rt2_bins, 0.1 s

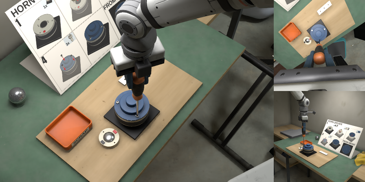R 457 259 249, 0 0 -100, -11 -99 0, 29. Camera 0 494 1014, 48 -24 -84, -45 -89 1

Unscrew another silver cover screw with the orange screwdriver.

0 128 128 131 128 128 137 254
